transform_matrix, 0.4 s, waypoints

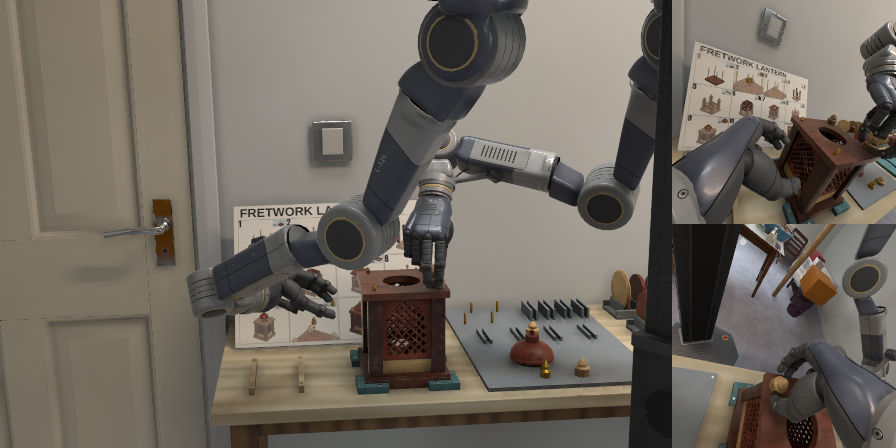R 390 10 188, 1 0 -100, -63 78 -1, 34, tips 15 22 124, 23 72 125, 6 71 125, -10 40 66, -21 39 60. L 502 166 144, -35 -80 -49, -84 51 -22, 51, tips 15 -14 125, 24 -80 126, 6 -80 126, -10 -40 66, -21 -39 59. Base. Camera -662 887 581, 82 -53 -21, -54 -84 -3
right matrix: -0.776 -0.631 0.007 0.390 -0.631 0.776 -0.001 0.010 -0.005 -0.005 -1.000 0.188; gripper: 0.034; thumb: 0.015 0.022 0.124; index: 0.023 0.072 0.125; middle: 0.006 0.071 0.125; ring: -0.010 0.040 0.066; little: -0.021 0.039 0.060
left matrix: -0.420 -0.835 -0.355 0.502 -0.333 0.505 -0.796 0.166 0.844 -0.216 -0.491 0.144; gripper: 0.051; thumb: 0.015 -0.014 0.125; index: 0.024 -0.080 0.126; middle: 0.006 -0.080 0.126; ring: -0.010 -0.040 0.066; little: -0.021 -0.039 0.059
base: 0.000 0.000 0.000

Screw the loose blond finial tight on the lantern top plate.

right matrix: -0.761 -0.649 0.005 0.390 -0.649 0.761 -0.001 0.009 -0.003 -0.004 -1.000 0.189; gripper: 0.032; thumb: 0.015 0.025 0.124; index: 0.023 0.069 0.125; middle: 0.006 0.069 0.125; ring: -0.010 0.041 0.065; little: -0.021 0.039 0.059
left matrix: -0.420 -0.835 -0.354 0.502 -0.333 0.505 -0.796 0.165 0.844 -0.217 -0.491 0.144; gripper: 0.052; middle: 0.006 -0.080 0.125
base: 0.000 0.000 0.001
